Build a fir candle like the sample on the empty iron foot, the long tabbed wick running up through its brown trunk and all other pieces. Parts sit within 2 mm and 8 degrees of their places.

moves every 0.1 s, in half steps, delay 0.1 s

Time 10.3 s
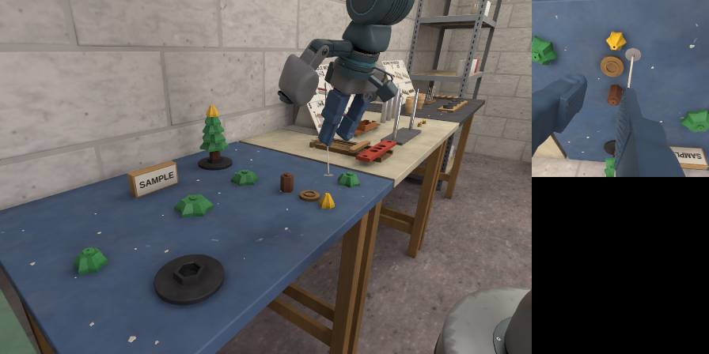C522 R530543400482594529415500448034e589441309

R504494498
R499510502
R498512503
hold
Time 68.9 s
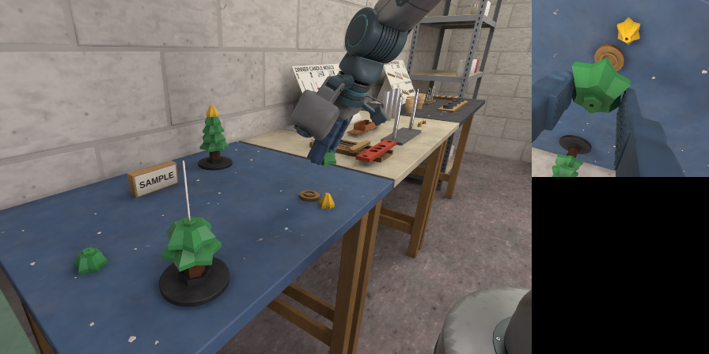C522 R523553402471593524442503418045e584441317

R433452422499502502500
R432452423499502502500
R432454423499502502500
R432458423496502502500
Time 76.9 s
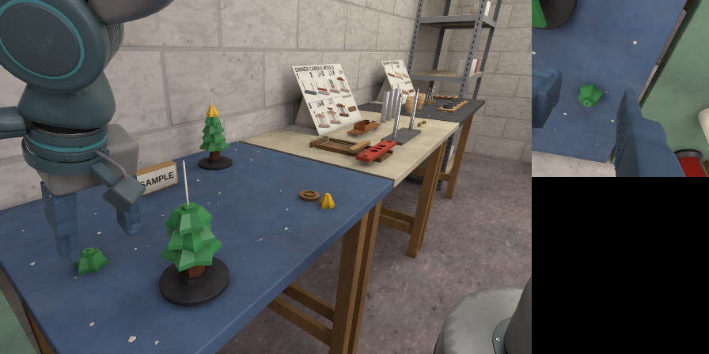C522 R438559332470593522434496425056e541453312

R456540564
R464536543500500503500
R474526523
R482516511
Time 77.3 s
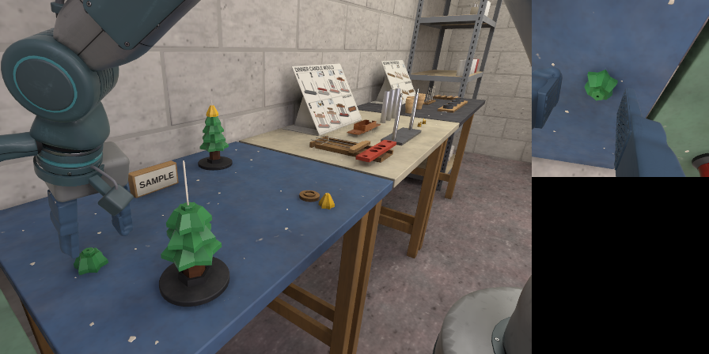C522 R430567342470593521434495425056e532460316

R490506503
R499500502
hold
hold
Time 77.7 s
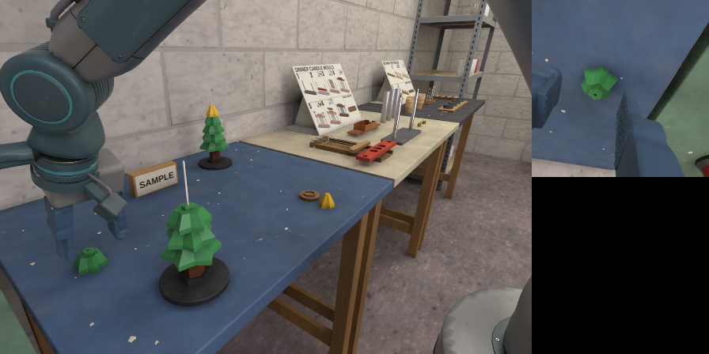C522 R429569343469593521434495425056e530461317

R485520517
R472540532
R474546533
R486534519
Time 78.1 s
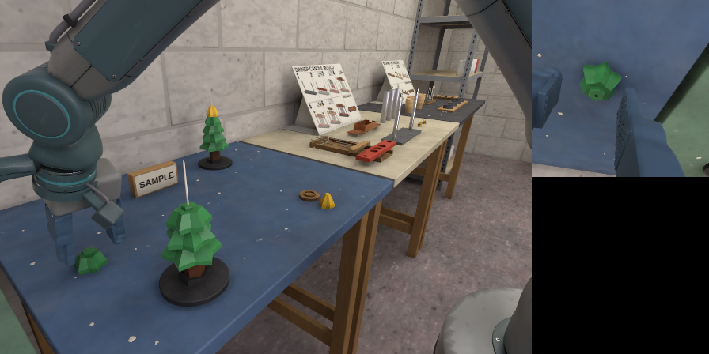C522 R424576348470593521434495425056e524466320

R497520508
R499512504
hold
R503502502500500500476
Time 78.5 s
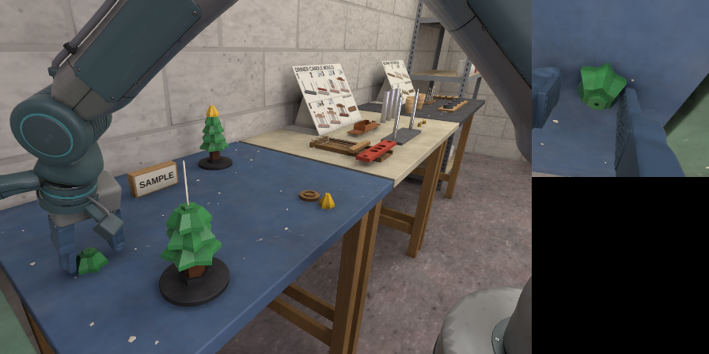C522 R423579349469593521434495425056e522468320

hold
R504498501
hold
hold
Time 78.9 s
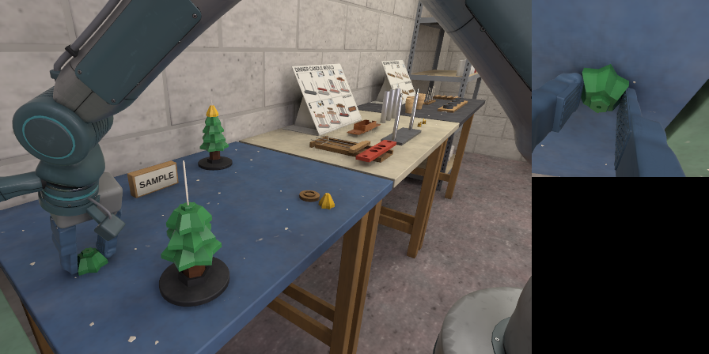C522 R423580349469593521434495425037e522468321

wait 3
R504480501
R508462499
R517434497500494500500
R524416495500488500500
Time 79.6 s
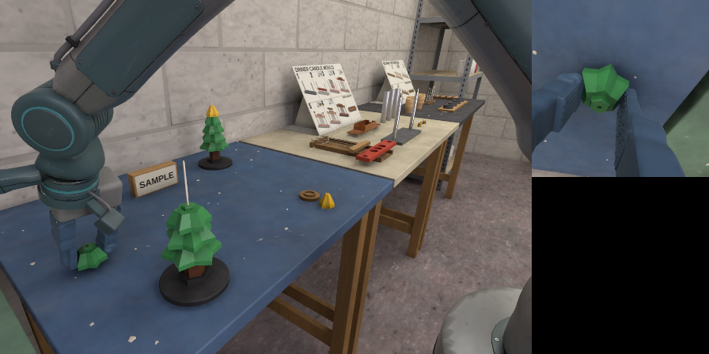C522 R424575349469593521434495425037e526464320

R535406493500482500500
R541406488500478500500
R545402486498474499500
R546402484498474499500
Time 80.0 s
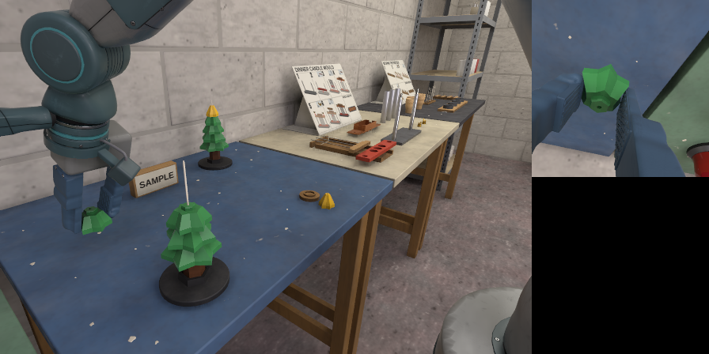C522 R432553347465592516448495415037e540454319

R553408484498474499500
R561416485498474499500
R572424483498474499500
R584434480500474500500
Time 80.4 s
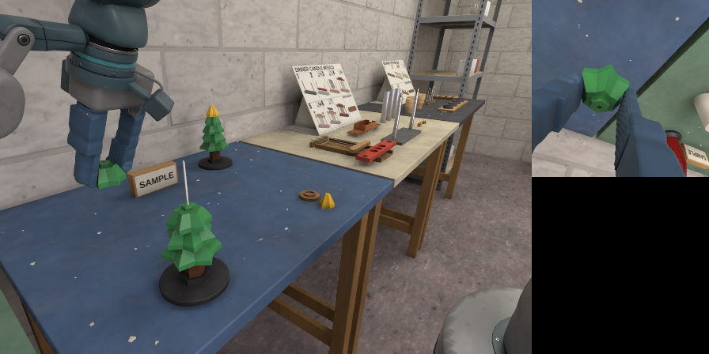C522 R443537344463592509463495407037e557447316

R594450477500474500500
R596468476498476499500
R581484480500482497500
R561494485500490497500
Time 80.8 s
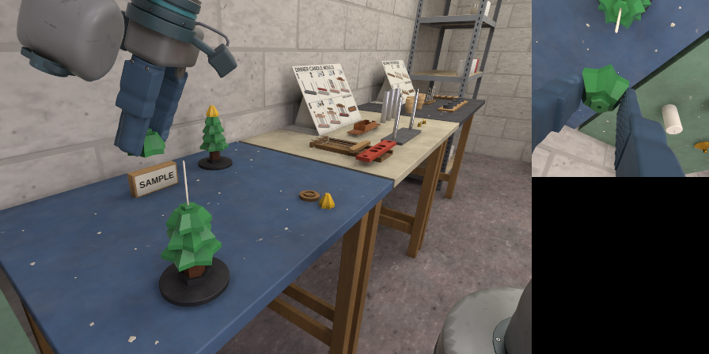C522 R463528339461592502481495402037e576442312

R541500488
R527500493
R515500496
R508498499
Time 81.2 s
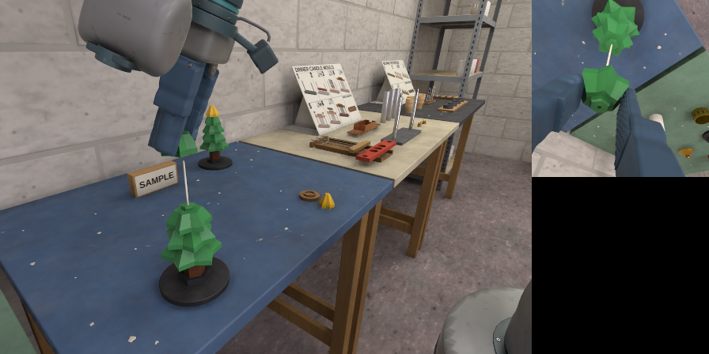C522 R469528338462593501483494402037e581441311

hold
hold
R501510498
R501526498
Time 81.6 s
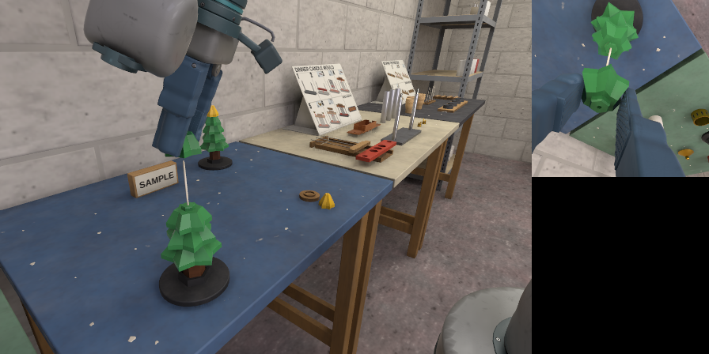C522 R469528337462593501483494402037e581441311

R500540500
R502546501
R502550501
R503548500
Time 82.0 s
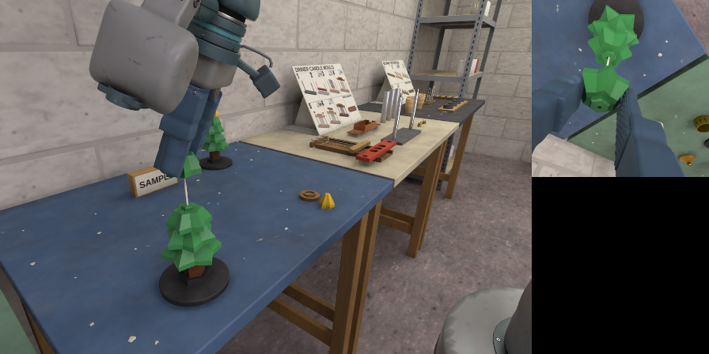C522 R469538338463593501483494402037e577442312

R503536500
R503524500
R503512500
R503506500
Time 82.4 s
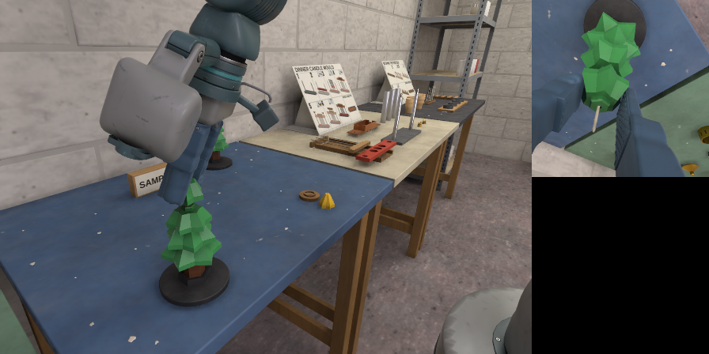C522 R469545338462593501483494402037e574442313

hold
hold
hold
R504498501500498500500
R504500501500496500500
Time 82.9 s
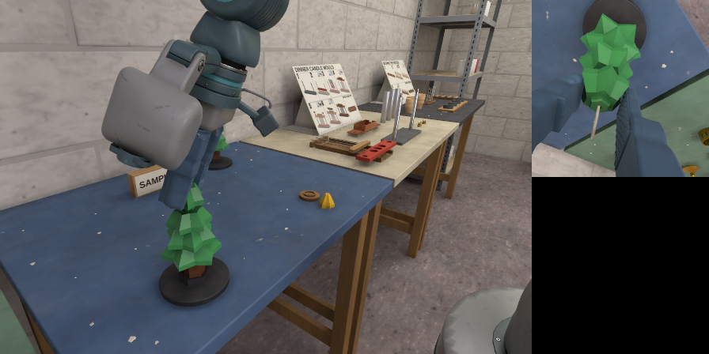C522 R469546338463593501483495402037e574442313

R504502501
R504504501
R503504500
R503504500
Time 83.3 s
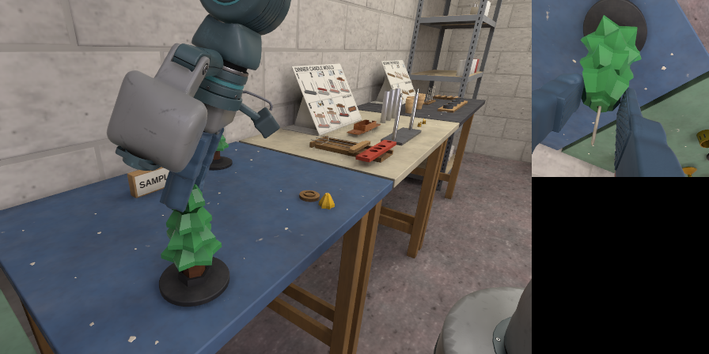C522 R469547338463593501485494401037e574442313

R501504498
R501504498500502503500
R501502498
R503498500500502500500
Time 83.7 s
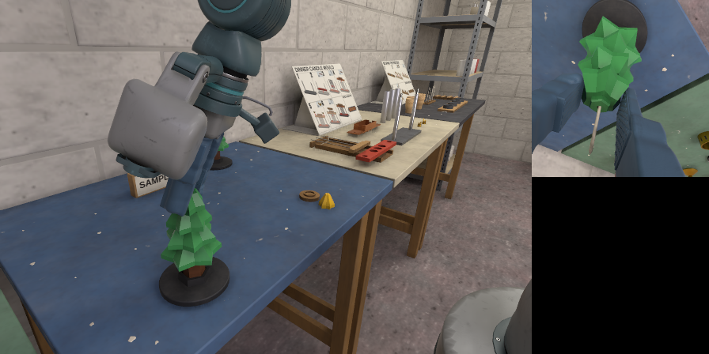C522 R469548338462592501484495401037e573442313

hold
hold
R503498500500500500516
hold
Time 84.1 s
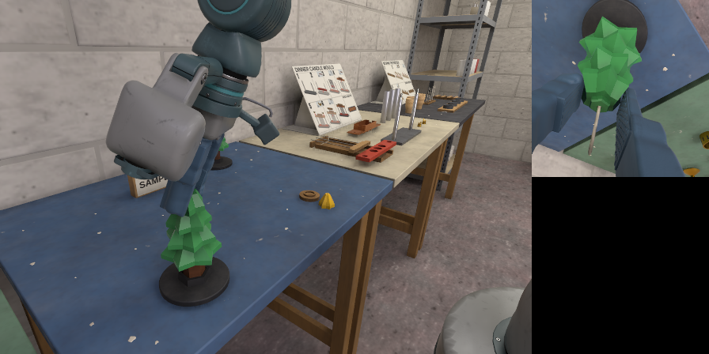C522 R469548338462593501483495402037e573442313

hold
hold
R503498500
hold
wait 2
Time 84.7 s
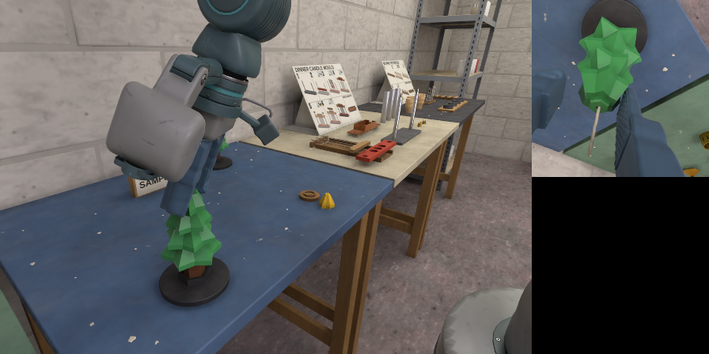C522 R469549338462593501483495402053e573442313

R505484494
R513472489
R537462483
R562464486499502502487
R579482510499512502500
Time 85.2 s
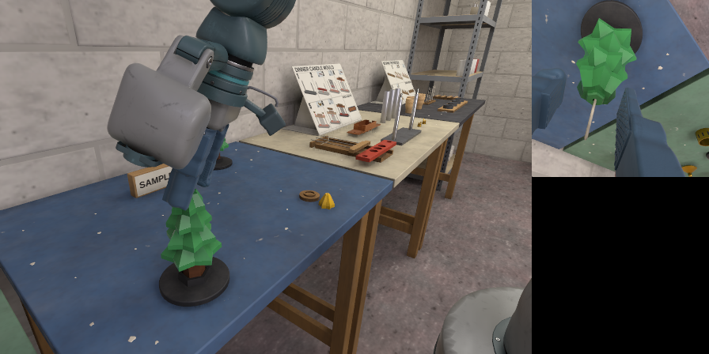C522 R474543335462593501483495402053e583441310

R582504540497524500500
R573520556497532500500
R564524561497534500500
R559526565497536500500
